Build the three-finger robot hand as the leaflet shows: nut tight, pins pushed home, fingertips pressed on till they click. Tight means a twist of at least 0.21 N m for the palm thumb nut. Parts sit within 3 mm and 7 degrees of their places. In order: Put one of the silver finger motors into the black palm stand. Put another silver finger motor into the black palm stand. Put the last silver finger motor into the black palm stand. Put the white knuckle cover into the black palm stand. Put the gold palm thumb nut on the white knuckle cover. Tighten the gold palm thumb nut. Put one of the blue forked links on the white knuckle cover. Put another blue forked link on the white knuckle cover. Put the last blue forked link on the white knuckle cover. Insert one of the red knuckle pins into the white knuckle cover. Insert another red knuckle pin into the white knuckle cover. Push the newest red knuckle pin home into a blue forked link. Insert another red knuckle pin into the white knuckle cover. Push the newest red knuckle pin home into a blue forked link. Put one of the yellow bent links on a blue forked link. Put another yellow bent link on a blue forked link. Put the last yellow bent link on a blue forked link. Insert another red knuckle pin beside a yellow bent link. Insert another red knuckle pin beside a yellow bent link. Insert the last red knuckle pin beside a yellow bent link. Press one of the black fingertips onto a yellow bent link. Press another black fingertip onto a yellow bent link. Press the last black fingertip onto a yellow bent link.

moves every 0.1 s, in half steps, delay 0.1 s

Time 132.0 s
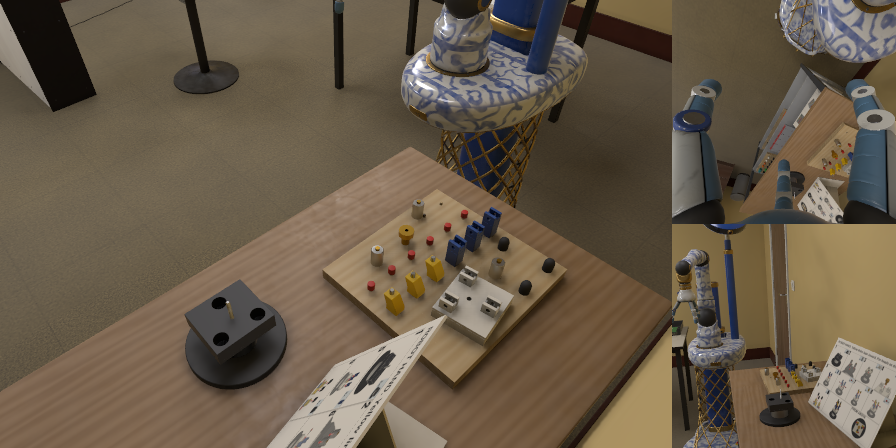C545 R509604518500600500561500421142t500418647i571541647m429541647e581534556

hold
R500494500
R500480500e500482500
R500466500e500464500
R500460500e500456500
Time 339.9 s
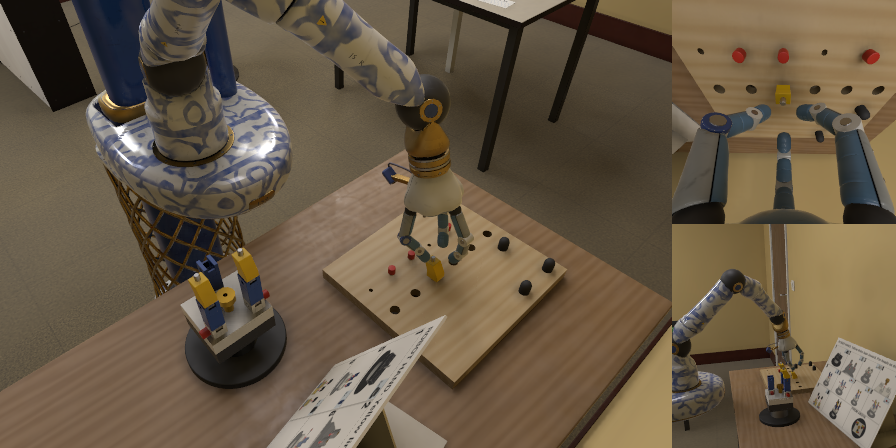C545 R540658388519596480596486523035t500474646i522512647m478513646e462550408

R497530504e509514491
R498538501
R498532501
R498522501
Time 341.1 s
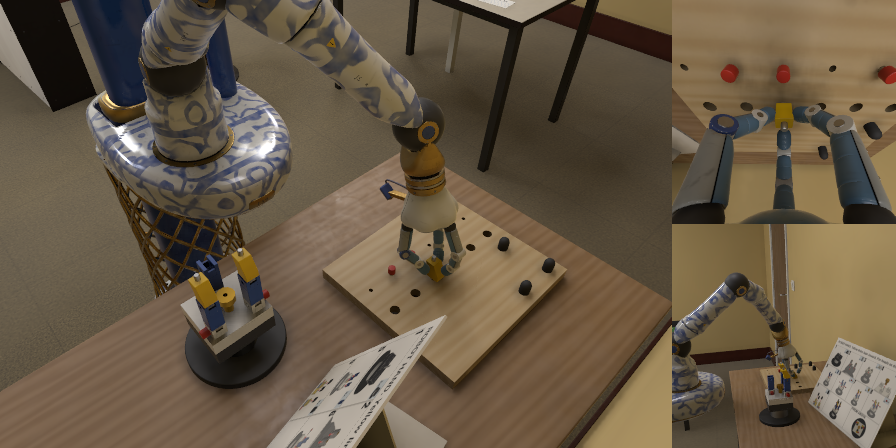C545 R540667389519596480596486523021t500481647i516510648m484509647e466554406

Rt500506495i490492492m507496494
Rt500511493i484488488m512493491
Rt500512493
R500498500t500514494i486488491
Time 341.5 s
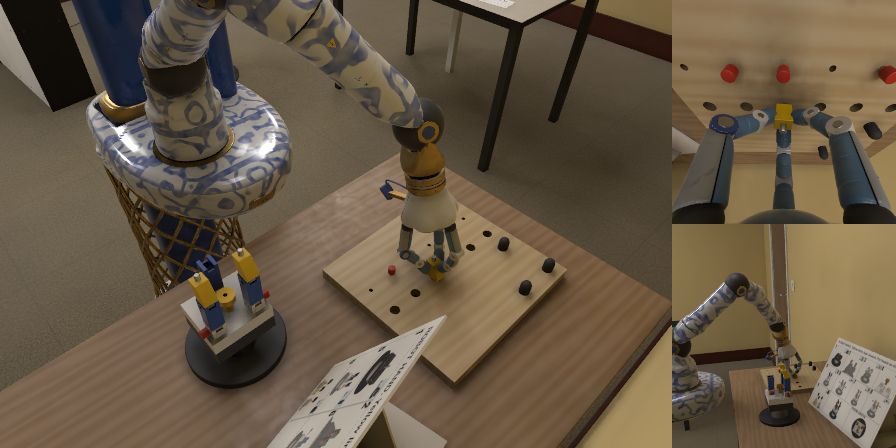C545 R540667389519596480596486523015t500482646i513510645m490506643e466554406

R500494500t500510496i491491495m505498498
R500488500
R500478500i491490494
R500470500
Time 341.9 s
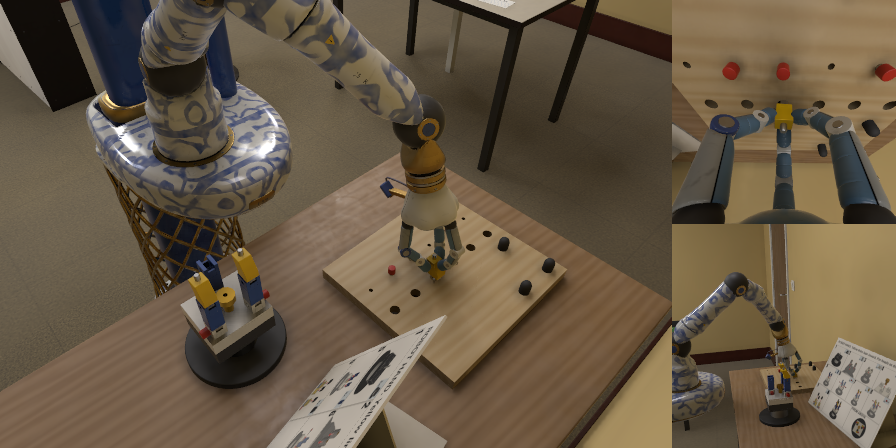C545 R540665389519596480596486523015t500482646i514510646m490506643e465553407

R500474500
R500484500
R500492500
Ri491489494
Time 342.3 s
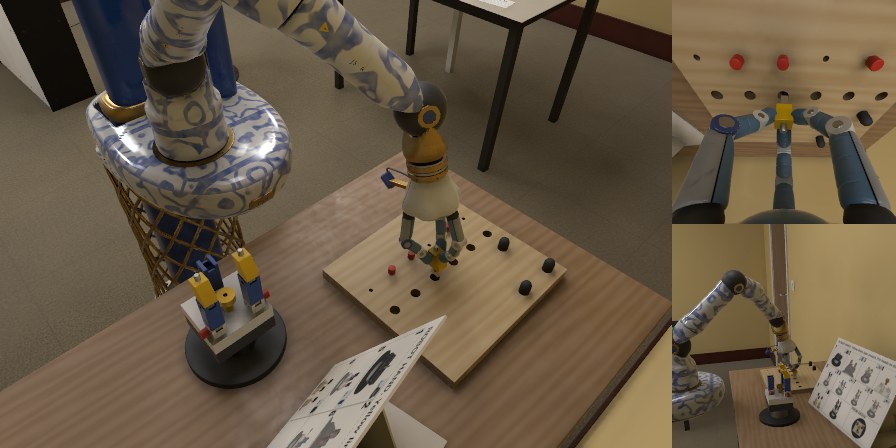C545 R540660389519596480596486523015t500482646i514510646m490506643e463551408

hold
hold
R500494500
R500484500i491488494m504498499
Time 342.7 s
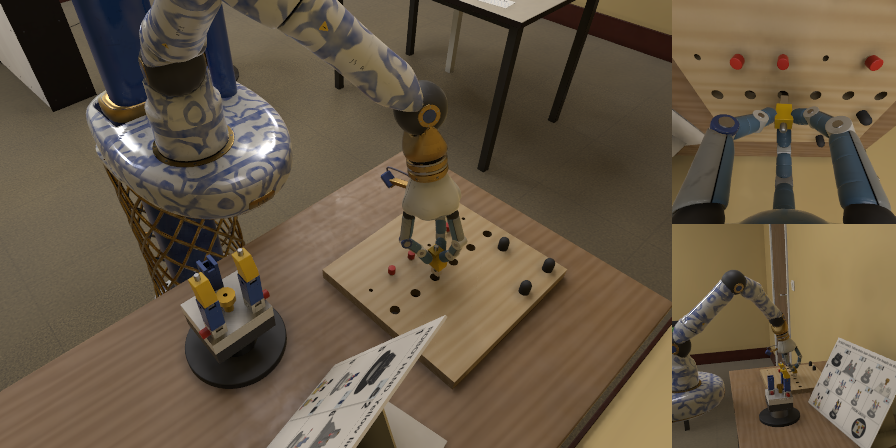C545 R540660389519596480596486523015t500482646i514509646m490506643e463551408

R497464499500502500500
R495446498503506501500
R484420495504516500500
R470400490510530497500t500512495i489487492m505496497e449462523
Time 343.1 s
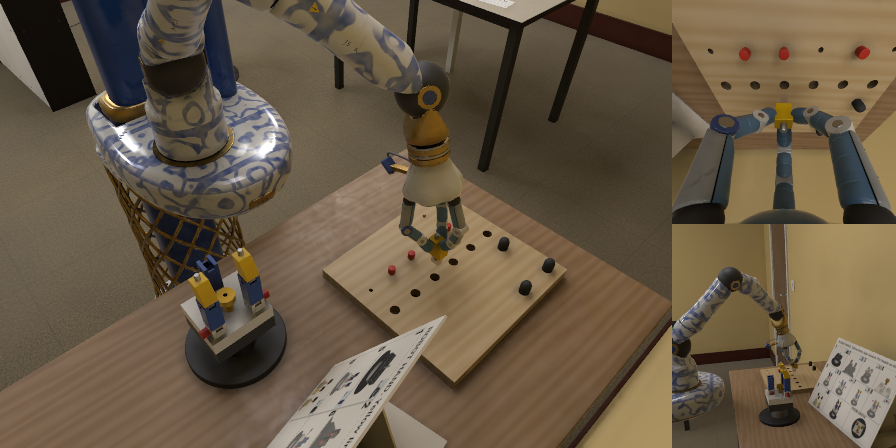C545 R539651389518596480597486520015t500482646i515509646m490506644e460548409

R453394486514548497500t500513494i487486491m507495496e442460527
R437402482520564499500t500515493i485485490m508494495
R431418478522572500500
R428434478522574500500
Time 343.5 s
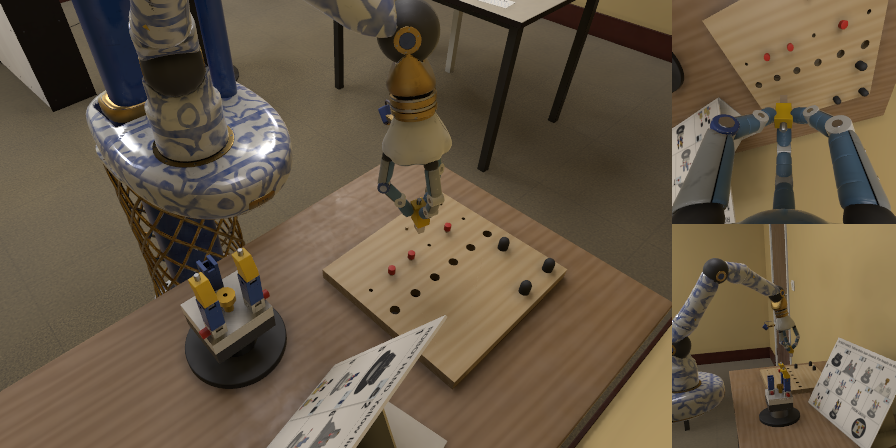C545 R528629385513598485597484480015t500482646i515508646m491505644e448539416

R426448477521576501500i486485490
R426456477518578504500
R428464478517578507500
R428470476517578507500
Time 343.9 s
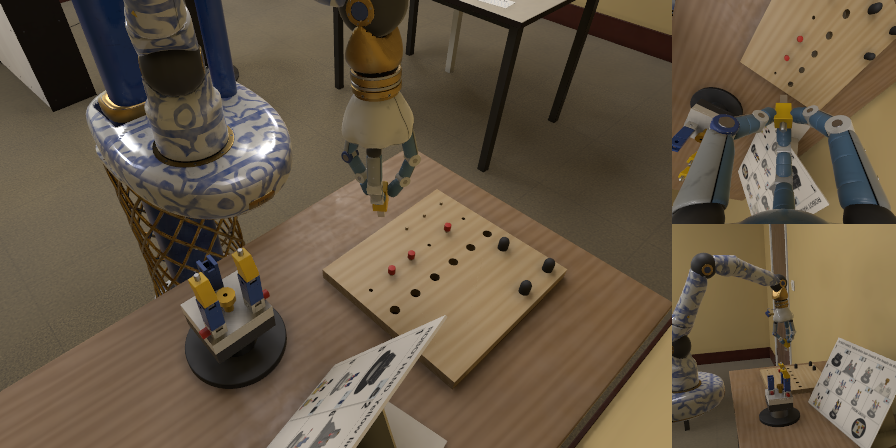C545 R512618381506600494570491429015t500482646i515508646m491505644e441534423

R426474477513578509500m506495496
R424478478512578510500
R427484478511578513500
R428488478512576514500
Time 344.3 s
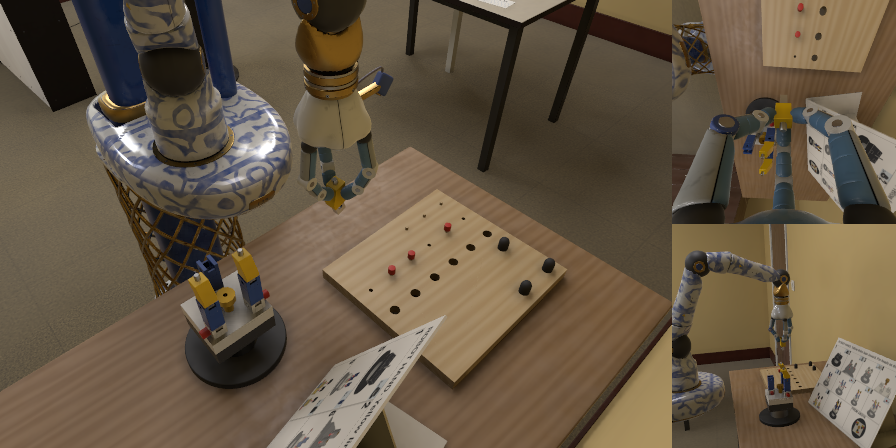C545 R496613376499600502520502402015t500482646i515508646m491505644e438532427

R428490478508576516500e488502490
R427492478506576517500
R427496478505576520500
R428502478504576521500
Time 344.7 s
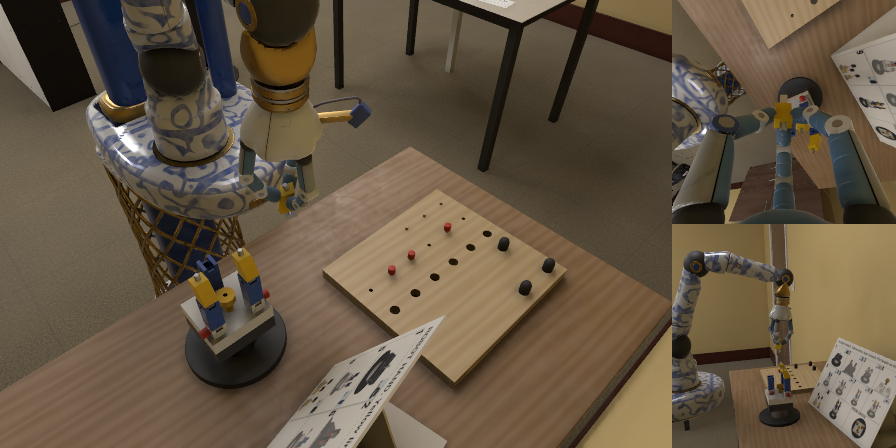C545 R480611371492599511463508407015t500482646i515508646m491505644e435532426

R428506478502574521500m505496497
R427510478501574524500
R427518478500574527500
R433528478499568525500
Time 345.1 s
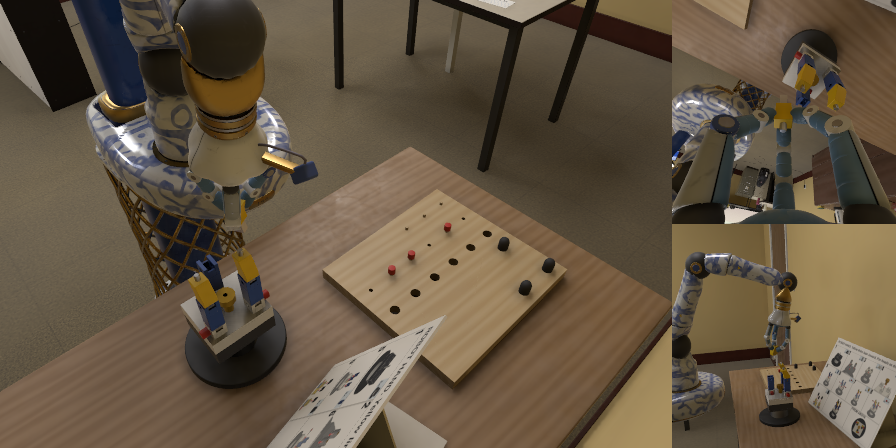C545 R465613367484597520418499442015t500482646i515508646m491505644e434533423

R449538483498552519500
R469542491497530513500
R487534497497514508500
R497520499
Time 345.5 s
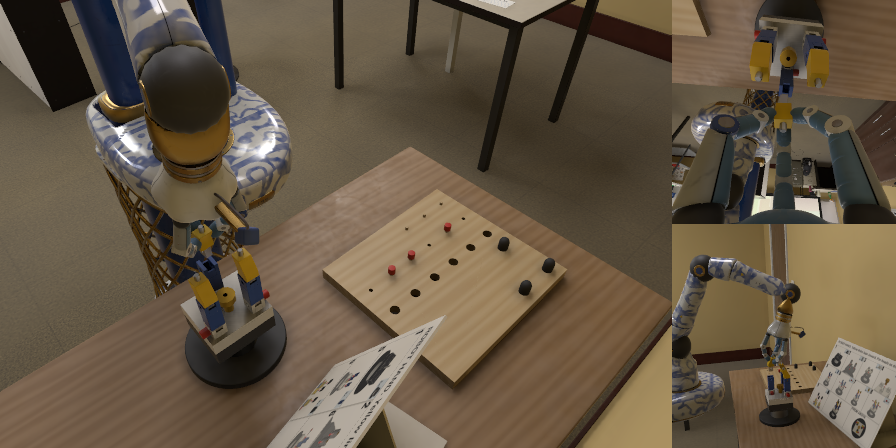C545 R455621364480595525405487472015t500482646i515508646m491505644e434535418

R500508500t500513493i489486491m501498499
Rt500511494i491488493m499499500
hold
Rt500512494
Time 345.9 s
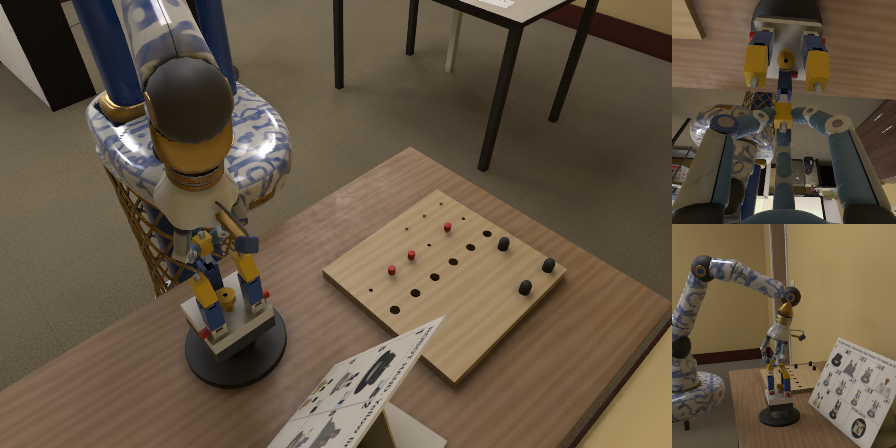C545 R455623364479595525405486473016t500482646i515508646m489506644e435536417

R500500500t500513494
hold
hold
R500500500i489487492m502499499
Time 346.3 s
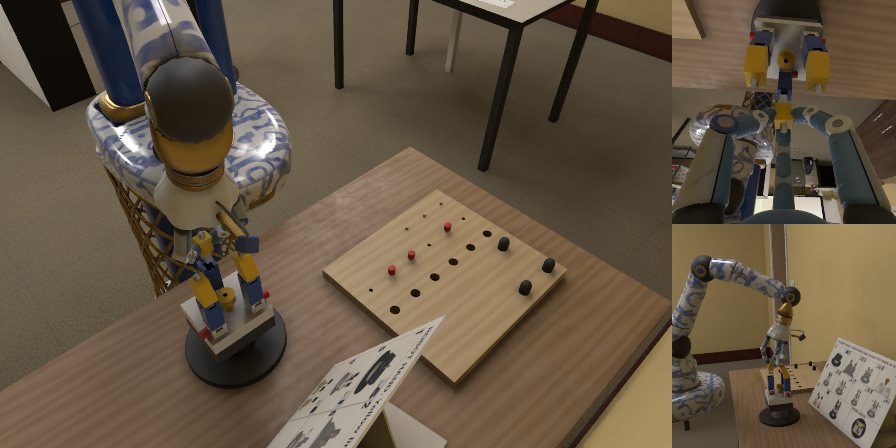C545 R455623364479595525405486473016t500482646i515508646m489505644e435536417

R498504501499504503500t500513494
R499508503497506504500i488486492m502498499
R499508503497504504500t500514494m503498499
R498508501499504503500t500514493i488486491
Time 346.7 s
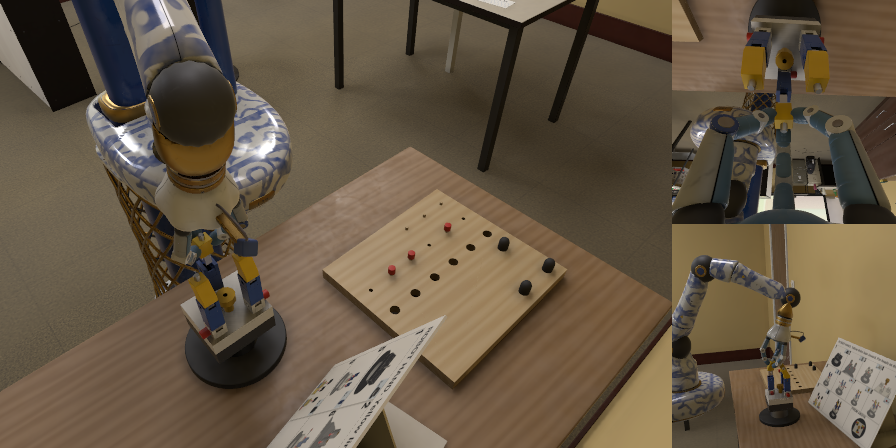C545 R455624364478595524404484476016t500482646i515508646m489505644e435536417

R498508501i487486491
R500508500
R500508500i487485491
R500510500
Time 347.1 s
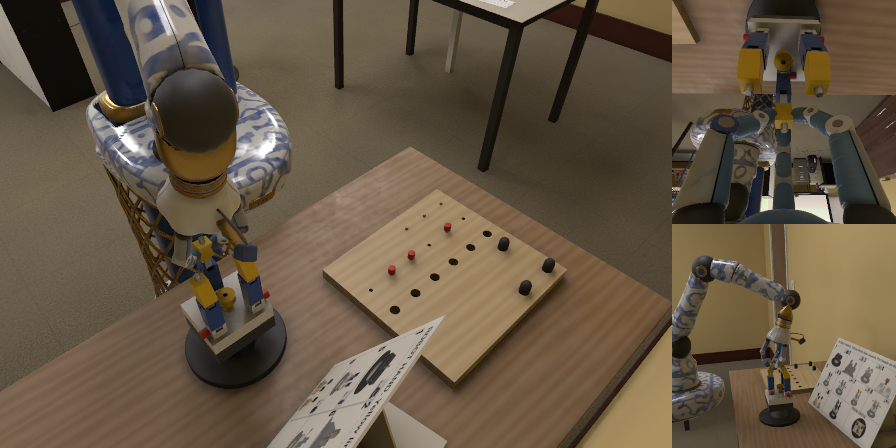C545 R454626364478594524404483477015t500483646i515509646m489506644e435536417

R500510500
R500510500
R500510500
R500510500
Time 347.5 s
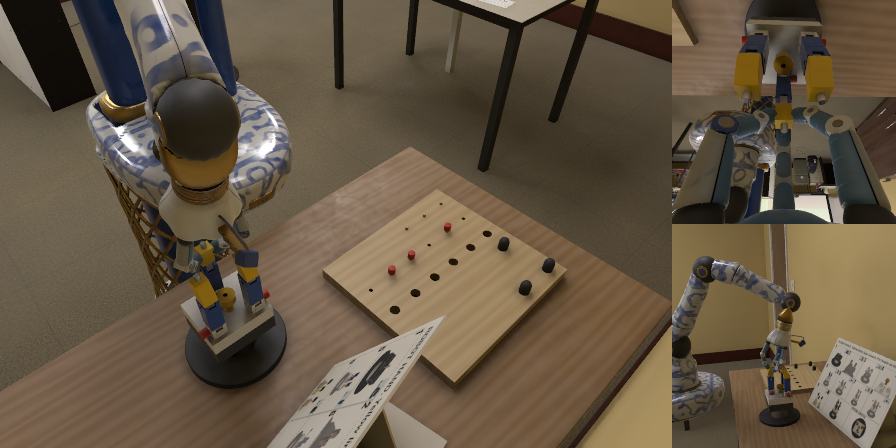C545 R454628364478594524404483477015t500483646i515509646m489506644e435536416

R500508500
R500506500t500507497i493492496m501499499
Rt500499500i499500500m501500500
Ri501500500m499501500
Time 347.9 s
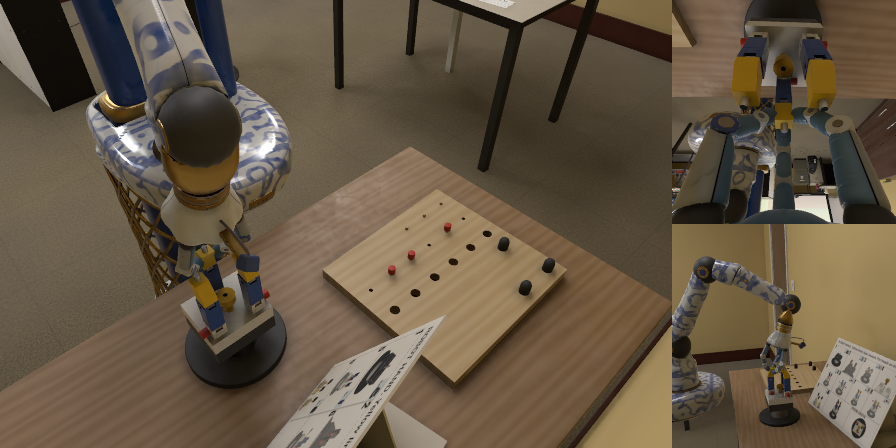C545 R454630364478594524404483477016t500482646i515509646m489506644e436537415

Rt500499500i502500500m498501500
Rt500498500i502500500
Ri502501499m497502500
Rt500494500i505503499m493504501
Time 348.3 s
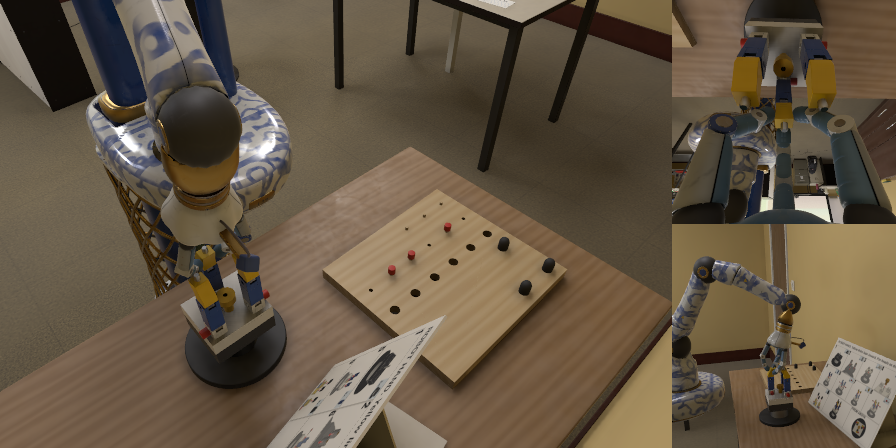C545 R454630364478594524404483477020t500480646i517510647m488507644e436537415

Ri504502500m492505502
Rt500497501
Rm496503501
hold
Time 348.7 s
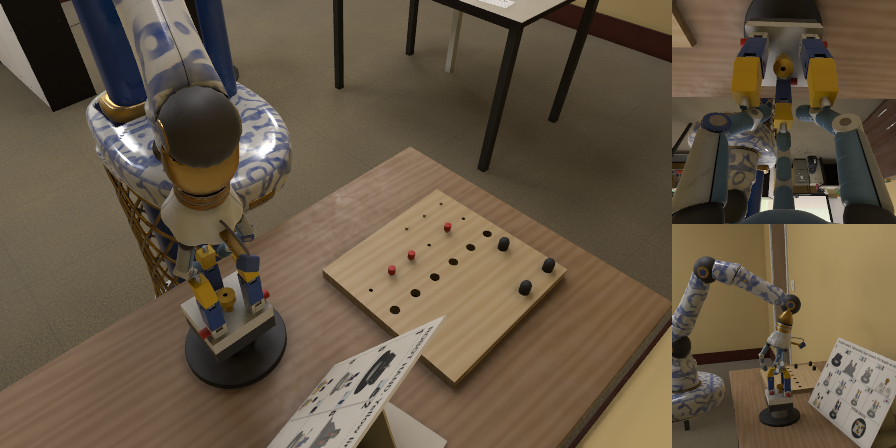C545 R454630364478594524404483477032t500475647i521512646m480511646e436537415

hold
R500494500m499501500e493500499
R500484500
R500466500
R506452504500496500500t500504499i498499500m502499500
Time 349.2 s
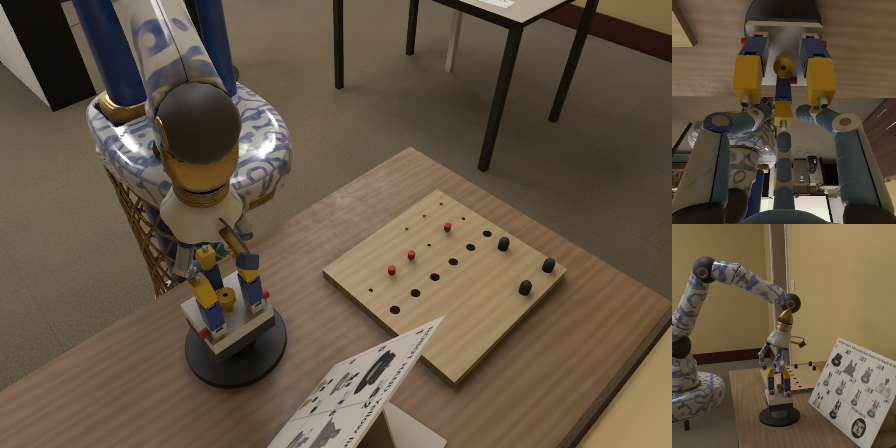C545 R454628364478594524404484477033t500475647i521512647m479512646e435537416

R538450514499482498500t500503499i498499499m501499500
R574460528498464496500t500507497i492495497m507496497
R600482539496452497500t500502500i497499500m503498500
R614504544496446497500t500503499i495497498m504497498
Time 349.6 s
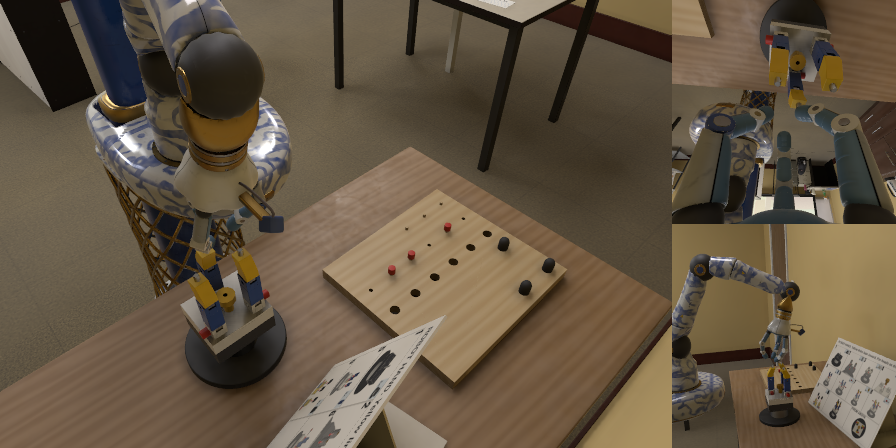C545 R462619367476595520408485464028t500479646i519511646m480511646e437534421

R616518545497442499500t500499502i501501502m498501502
R616528545498442501500t500502499i498498499m502499499e541514488
R614536544500444500500t500506498i493496497m507496497
R611544543501446502500t500499501i502501501m500500501
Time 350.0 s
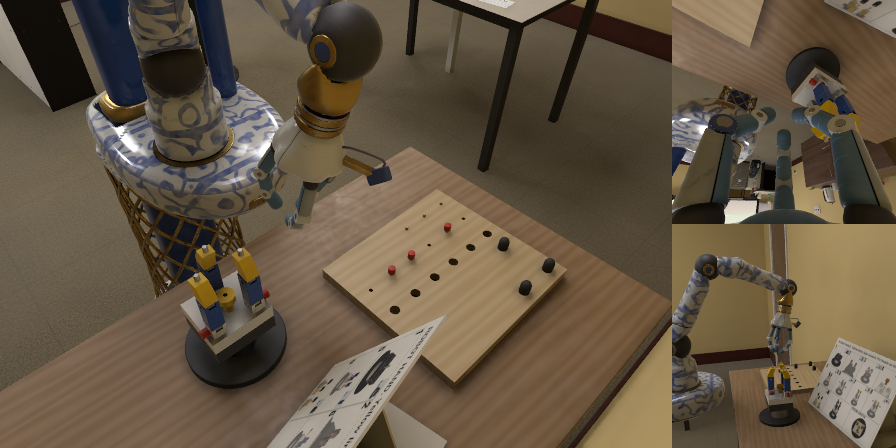C545 R487622377470595506431483430023t500481646i516510646m483510646e445536421

R605556541500448504500i503502502
R600566539500450504500
R591578535500454504500t500498500
R580590531500458504500e573560477
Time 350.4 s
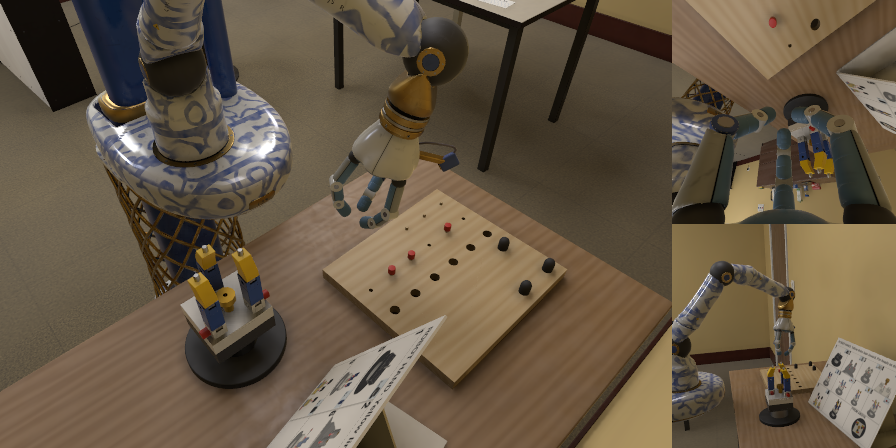C545 R510633386467594495464482408023t500480647i517510646m483509646e460544416

R561602523500468504500e564562477
R538604514499478503500e555556481
R516588505498488501500
R502564499
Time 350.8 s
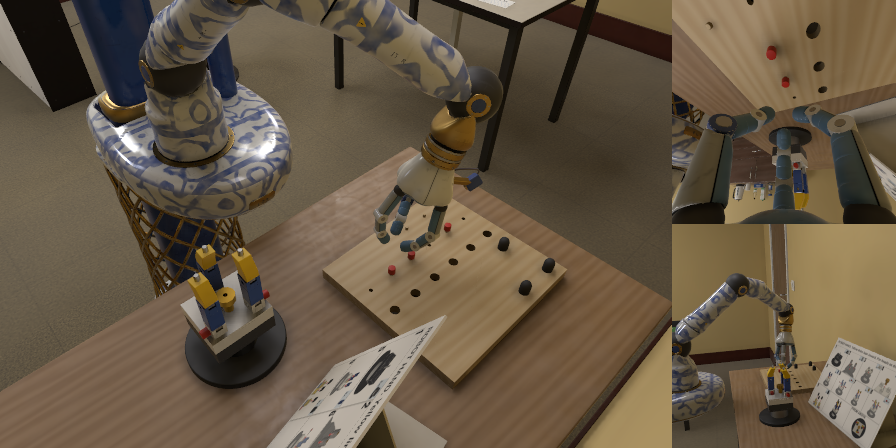C545 R523654391465593487488481402024t500479646i517510647m483510647e475557412

R494540496
R494520496
R495506498
R497502499
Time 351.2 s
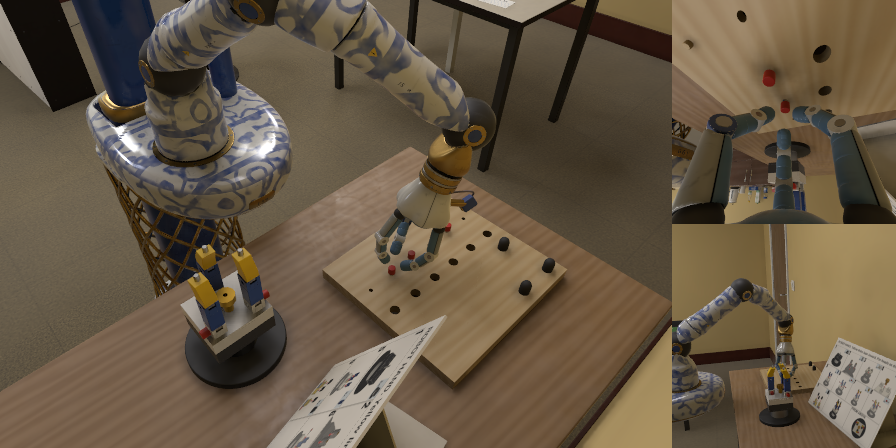C545 R523664391465593485490481402024t500479646i517510647m483510647e478561410

R499500498
hold
hold
R499504498
R498510496
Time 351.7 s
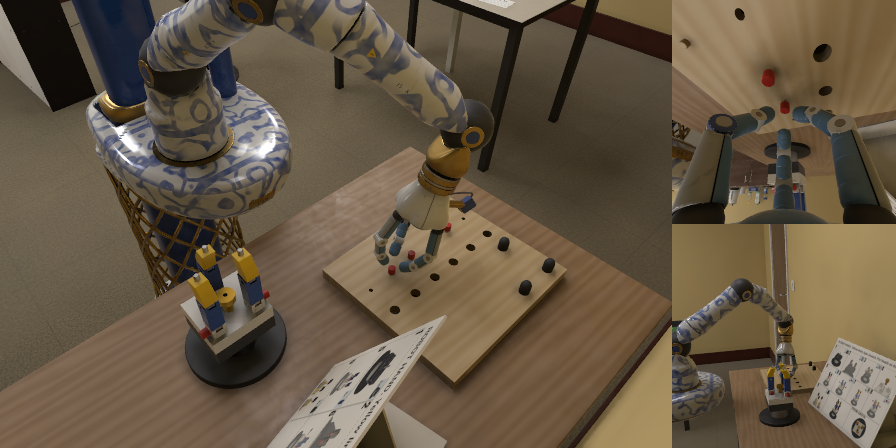C545 R523664391465593485490481402024t500479646i517510647m483510647e478561410

R496518496
R493522495
R494520496
R496514497
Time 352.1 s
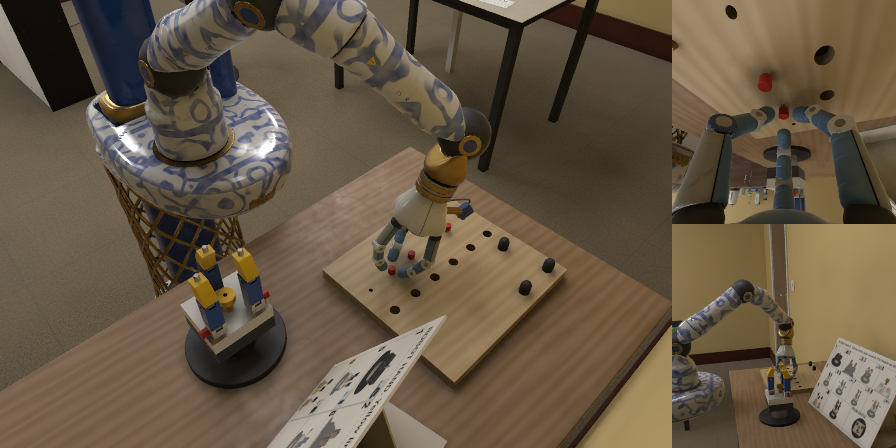C545 R522668390465593485490481402024t500479646i517510647m483510647e478562409

R497506499500498500500
hold
hold
Rt500502500i497498500m502499500
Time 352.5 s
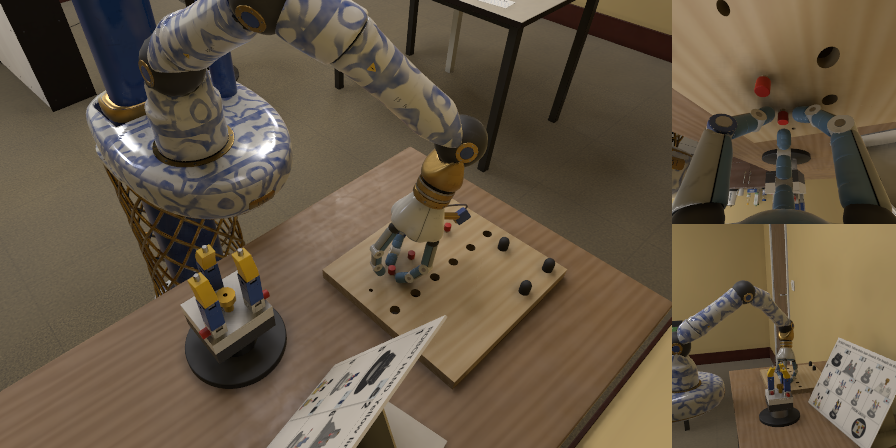C545 R522670389465593485491481402024t500479646i517510647m483510647e479563409

Rt500505500i495497500m504498500
hold
Rt500505500i495497500m504497500
Rt500505500i495497500m504497500
Rm504497500
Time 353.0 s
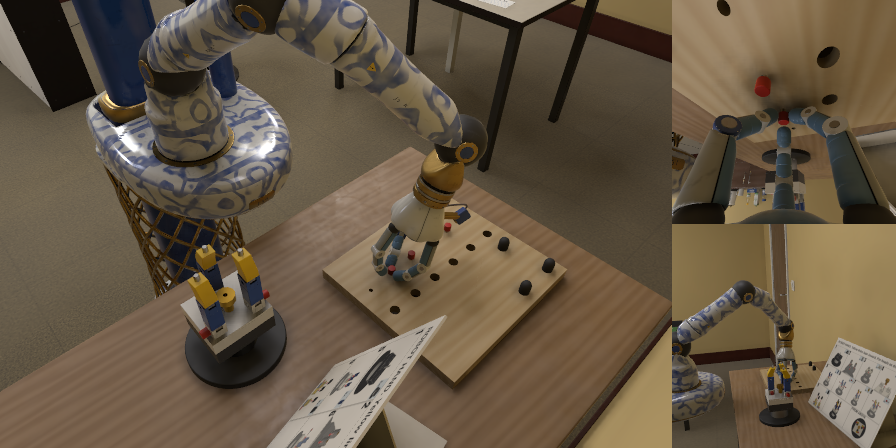C545 R522670389465593485491481402015t500484646i513507647m486508647e479563409

Rt500501499i498498498m501499499
R500500500t500505497i492495495m506497496
Rt500509495i487492491m511494493
Rt500510495i487492492
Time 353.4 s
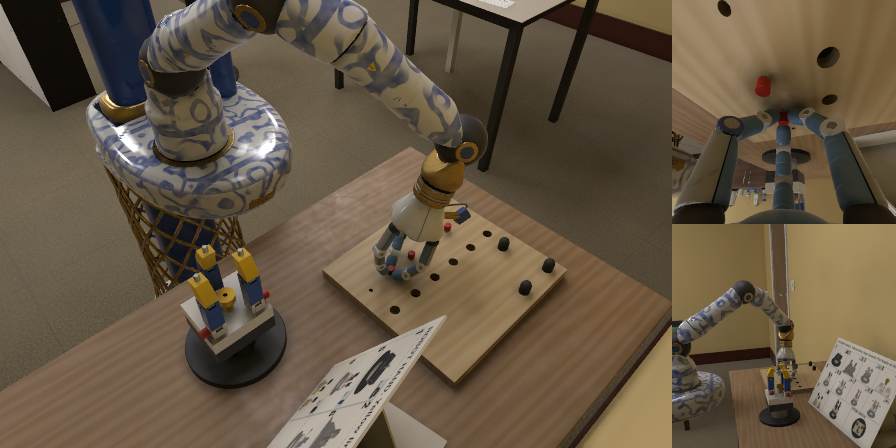C545 R522670389465593485491481402010t500486646i511507647m489506646e479563409

R500498500t500508496i490493494m508496496
R500494500m507497496
R500488500
R500478500
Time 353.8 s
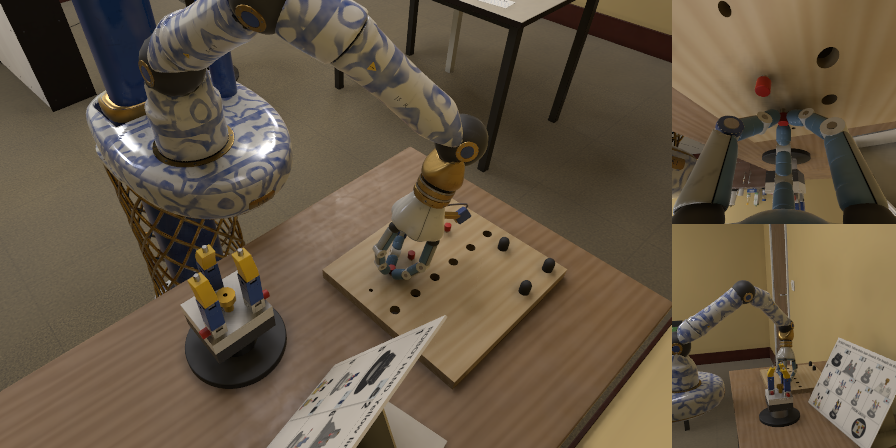C545 R522669389465593485491481402008t500486646i510506646m490505645e479563409

R500470500
R498474501
R500484500
R500492500
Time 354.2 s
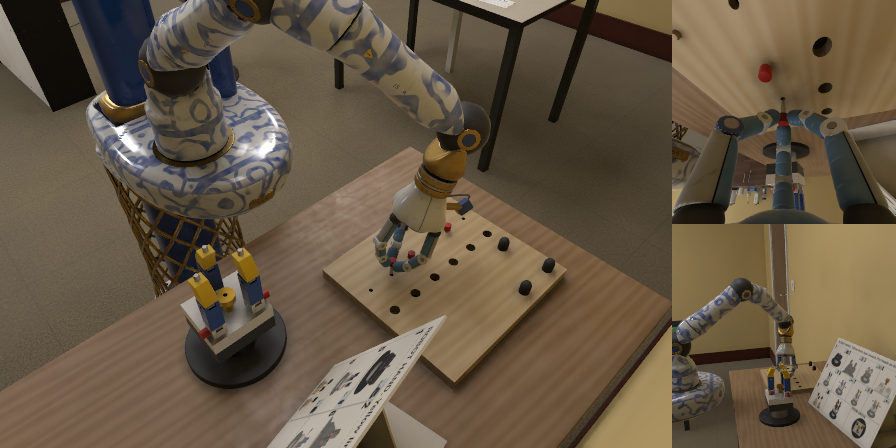C545 R522664389466593485491481402008t500486646i510506646m490505645e477560410

hold
hold
hold
R499492498i491492494m506497497
R499482498e491496496
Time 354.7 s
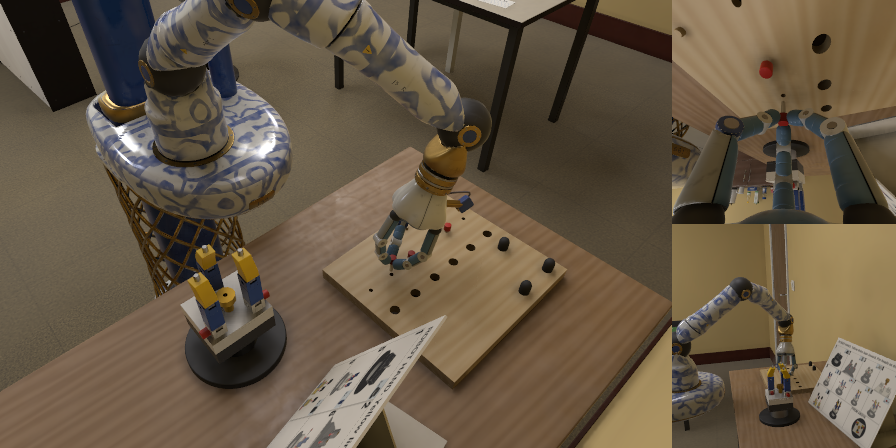C545 R522663390465593485491481402008t500486646i510506646m490505645e477559410

R497462499502500499500
R495440498
R486410494504498494500
R474390488510496488500t500509496i490491494m507496497
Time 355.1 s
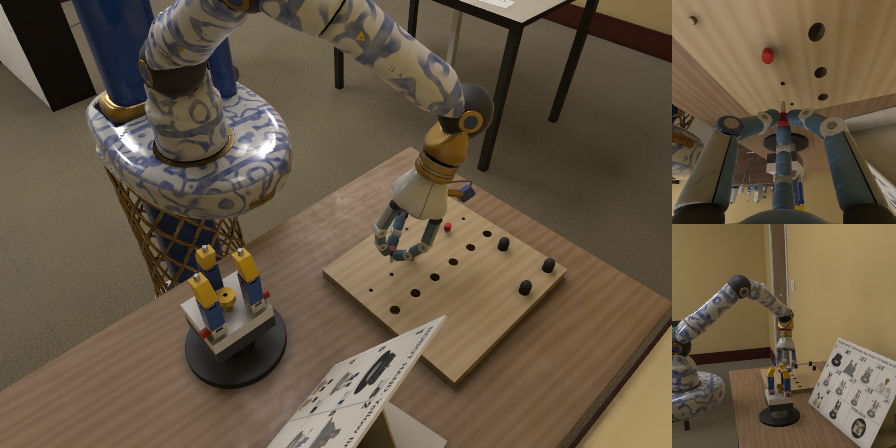C545 R521655389466593486491482402009t500486646i510506646m490505645e473556411

R454384478513492482500t500510495i488490493m508495496
R441390471518488478500t500511495i487490492m510494495e393434522
R431406469522486471500t500512494i486489491m510494494e389444524
R425422466522486469500
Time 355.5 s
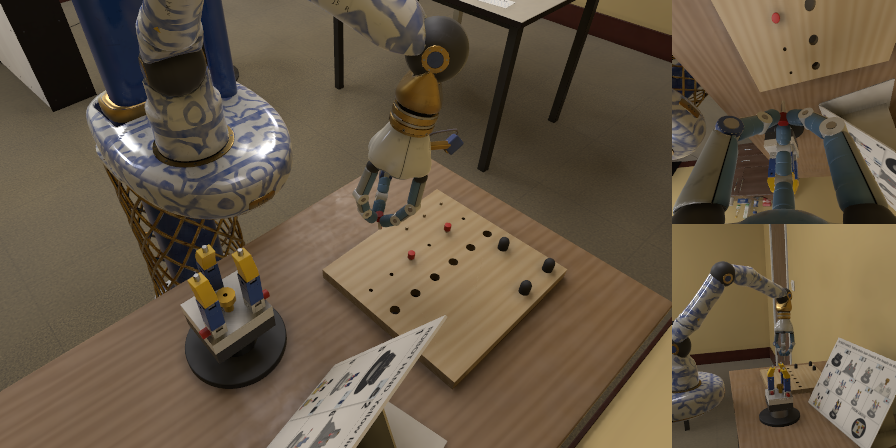C545 R513632385479598492495491401008t500486646i510506646m491505645e454541416

R420436461523484466500
R418446461522484464500
R415458460521484461500
R415468460520482459500
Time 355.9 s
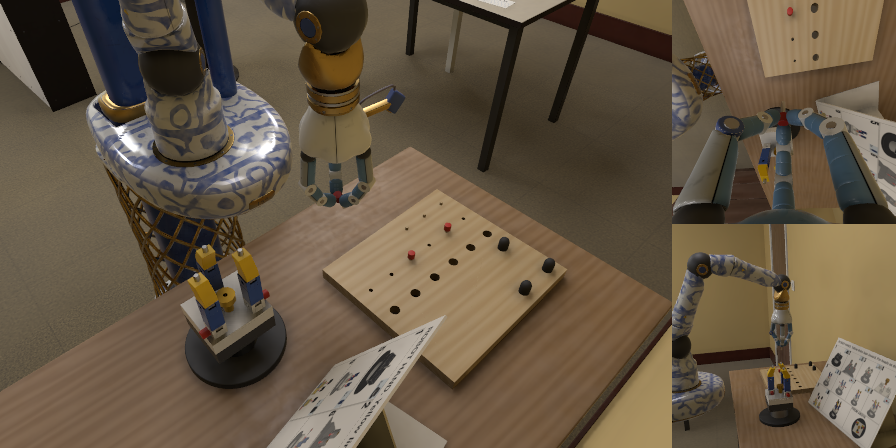C545 R497617378505600507507507400008t500486646i510506646m491505645e434533424

R412476459519482457500
R412482459518484455500e428516476
R412490459518484455500e418526461
R412498459515484454500e415538451
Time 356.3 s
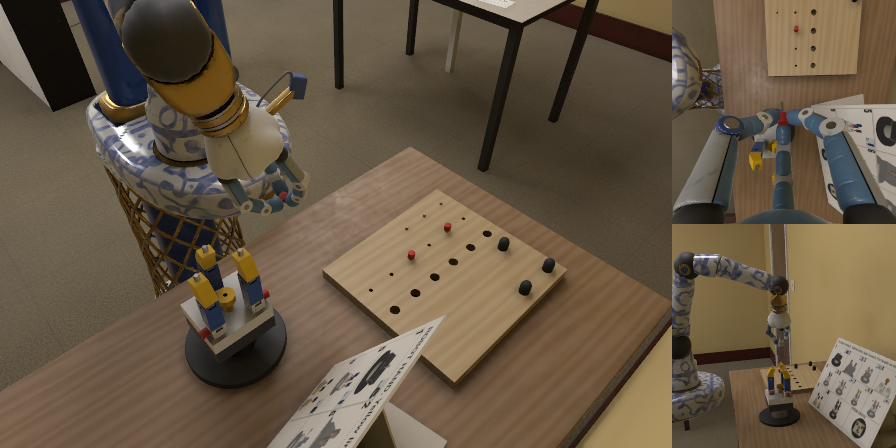C545 R480611369534591522523515404008t500486646i510506646m491505645e420533424

R413508461513484454500e411550446
R414516462512486452500
R417526463512488452500i487488490m509495495
R420536464510488453500
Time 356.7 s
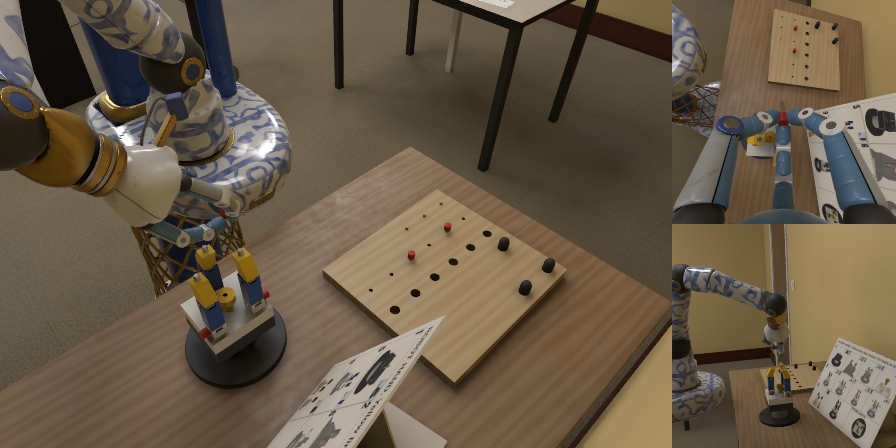C545 R462611361559572536539513409008t500486646i510506646m491505645e401543413

R424548469508490454500
R430562472506492454500
R445582480505494462500
R463596489505496469500
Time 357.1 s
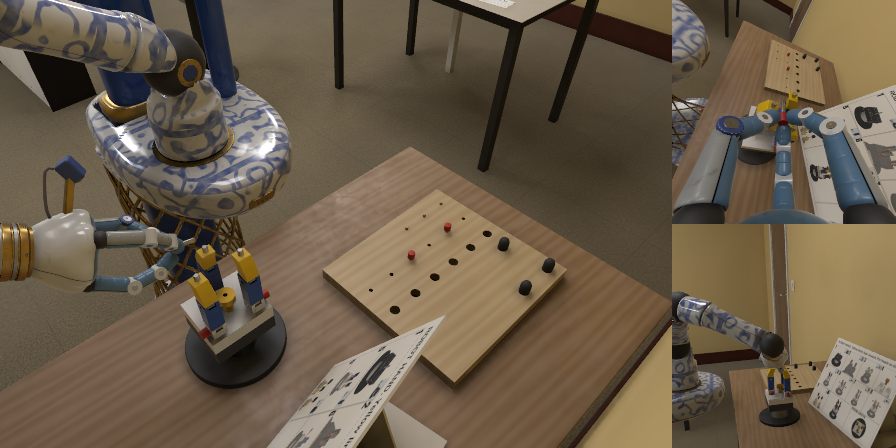C545 R446621354577545545549503413008t500486646i510505646m491505645e383564401

R490584503502498481500
R509560513
R516532514500500500500e491516500
R513512512
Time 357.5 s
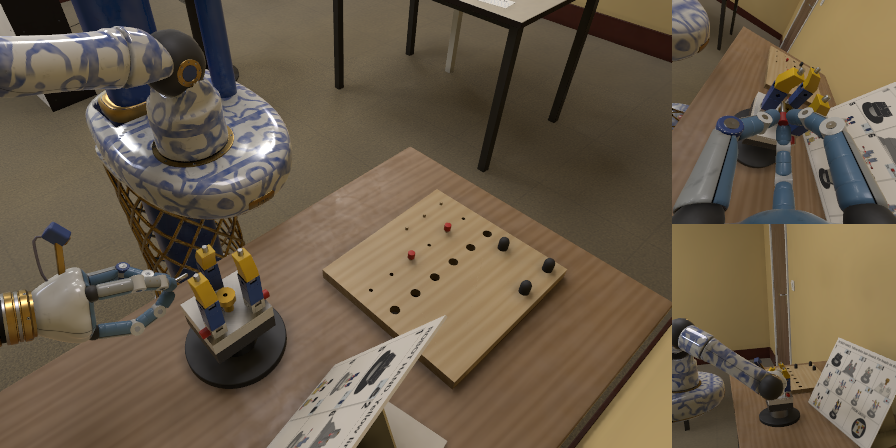C545 R442637354582531547551497414008t500486646i510505646m491505645e377580396

R505502506t500510495i489490492m506496497
Rt500509496i491491494m503498499
Rt500509495
hold
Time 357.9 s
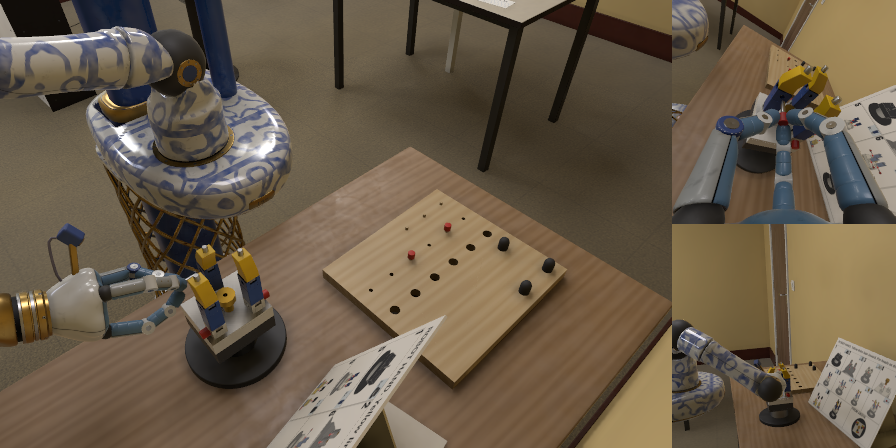C545 R444639355582532547551497414008t500486646i511506646m490505646e376581396

hold
hold
hold
R501500502500502500500
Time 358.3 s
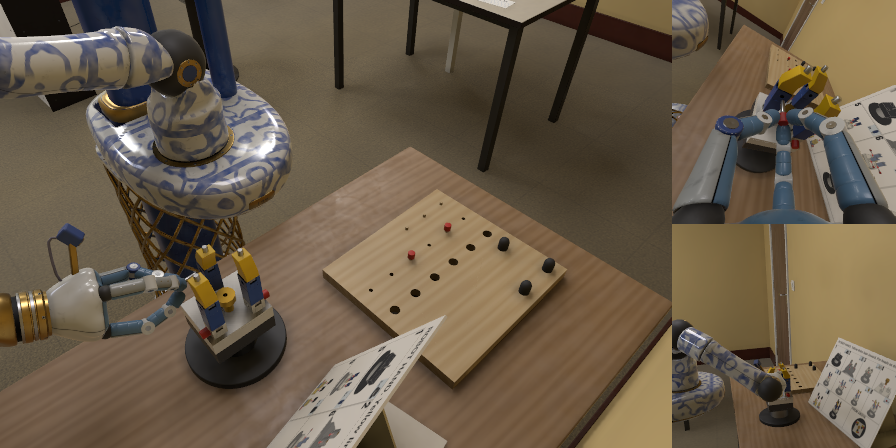C545 R444639355582532547551497414009t500486646i511506646m490505646e376581396

R501498506498504501500
R503496510498506501500
R504498507
R504500504
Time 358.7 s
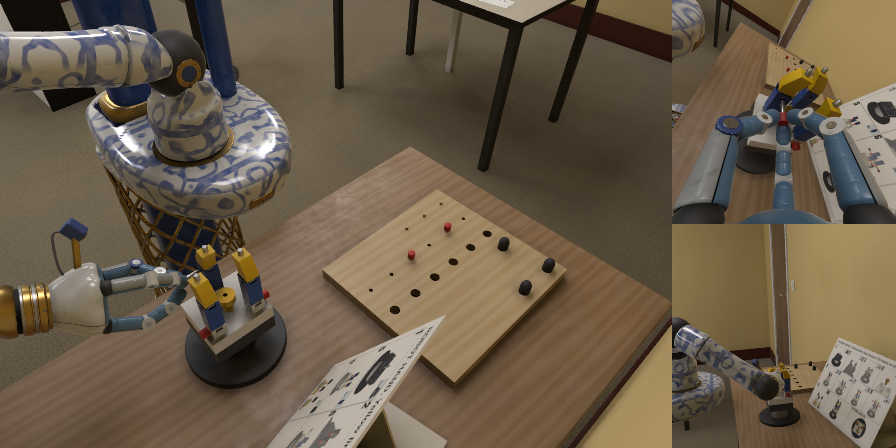C545 R444639357584532544548497412009t500486646i511506646m490505646e375579398

R505502502
R506502504
R507500505
R508500507
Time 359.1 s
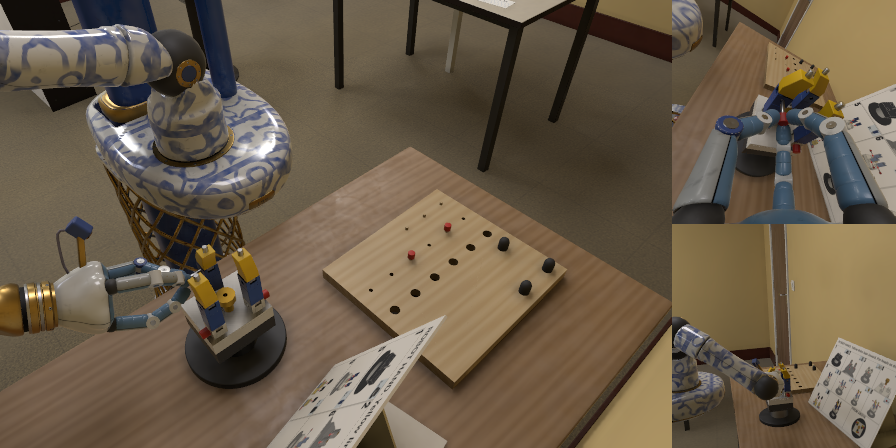C545 R445639357584532544548497412009t500486646i511506646m490505646e375579398

R508500507
R508500507
R508498507
R508498507
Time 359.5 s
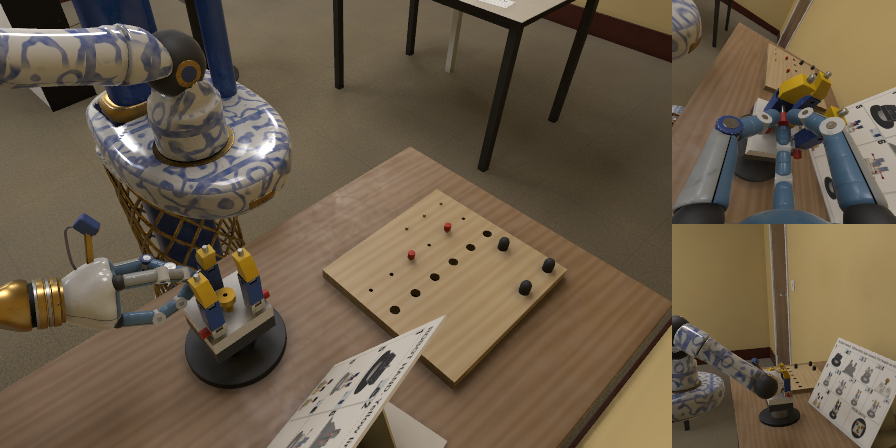C545 R447639359584532544548497412009t500486646i511506646m490505646e375578399

hold
hold
Rt500509496i491492494
Rt500504498i496496497m502499499
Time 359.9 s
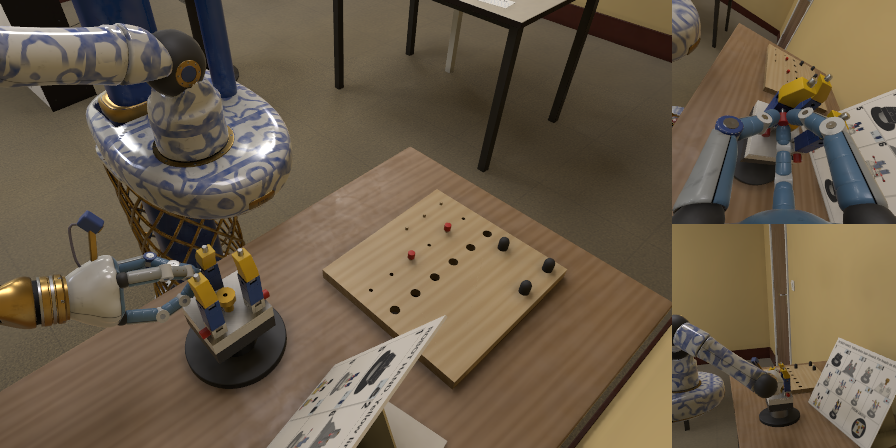C545 R448639360584532544548497412009t500486646i511506646m490505646e375577399

Rt500499500i501500500m499500500
Rt500499500i501500500m499501500
Rt500498500i501501500m498501500
Rt500498500i502501500m498501500
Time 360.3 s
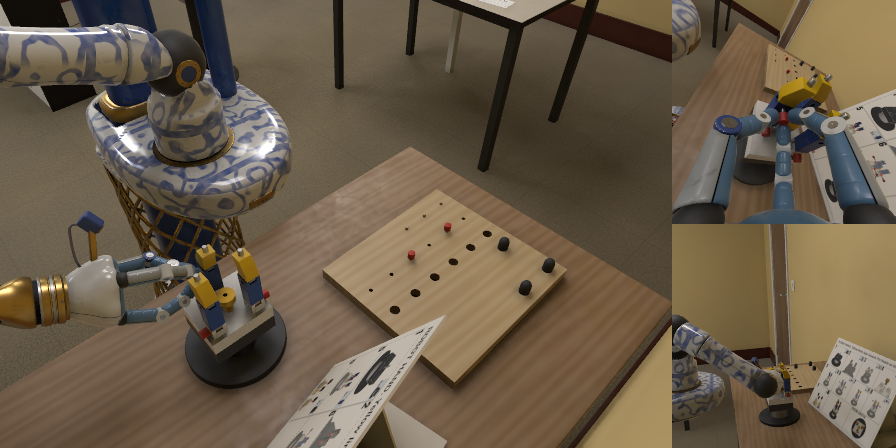C545 R448639360584532544548497412012t500484646i512507647m489506646e375577399

Rt500496500i503502500m496502500
Rt500495500i505503500m494504500
Rt500497500
hold
